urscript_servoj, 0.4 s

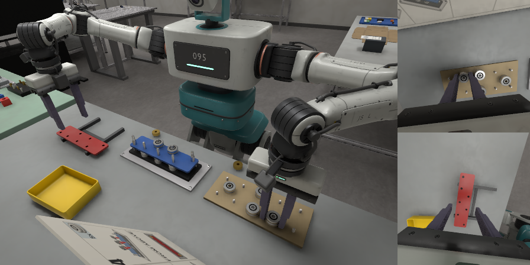R joints 123 57 -111 101 -72 94 -48, 445 -308 100, 0 0 -100, -100 2 0, 72. L joints 108 70 -103 110 97 -92 -141, 410 350 26, -1 0 -100, -1 -100 0, 31. Torso joints 266. Base. Camera 741 391 492, -66 -46 -60, -54 84 -5
servoj([2.1393, 0.9967, -1.9365, 1.7647, -1.2544, 1.6361, -0.8315]) # right
rq_move(112) # right
servoj([1.8809, 1.2239, -1.7973, 1.9251, 1.6993, -1.6062, -2.4646]) # left
rq_move(193) # left
set_torso([0.266])
set_base([0.000, 0.000, 0.0000])

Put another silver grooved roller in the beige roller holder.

servoj([1.8758, 1.2255, -1.7987, 1.9271, 1.6953, -1.6004, -2.4643]) # left
rq_move(163) # left
set_base([0.000, 0.000, -0.0001])
